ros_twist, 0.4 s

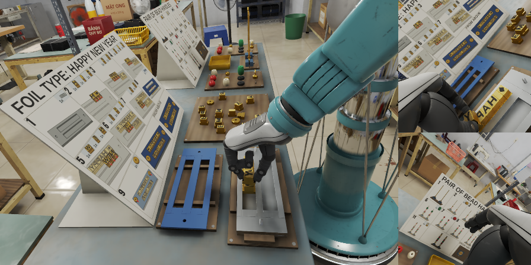R 464 -89 320, 0 0 -100, 100 0 0, 96, tips 15 -12 123, 21 106 124, 4 106 125. L 252 494 47, 0 0 -100, -99 -10 0, 6, tips 14 -32 124, 15 -60 126, 7 -45 64. Base. Camera 170 821 379, 38 -73 -56, -92 -38 -13

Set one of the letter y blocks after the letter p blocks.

right_twist: {linear: {x: 0.000, y: 0.000, z: 0.000}, angular: {x: 0.00, y: 0.00, z: 0.00}}
right_gripper: {position: 0.096}
right_thumb: {thumb_x: 0.000, thumb_y: 0.000, thumb_z: 0.000}
right_index: {index_x: 0.000, index_y: 0.000, index_z: 0.000}
right_middle: {middle_x: 0.000, middle_y: 0.000, middle_z: 0.000}
left_twist: {linear: {x: -0.005, y: 0.032, z: 0.002}, angular: {x: 0.00, y: -0.01, z: 0.27}}
left_gripper: {position: 0.000}
left_thumb: {thumb_x: 0.000, thumb_y: 0.000, thumb_z: 0.000}
left_index: {index_x: 0.000, index_y: 0.000, index_z: 0.000}
left_middle: {middle_x: 0.000, middle_y: 0.000, middle_z: 0.000}
cmd_vel: {linear: {x: 0.000, y: 0.000}, angular: {z: 0.000}}
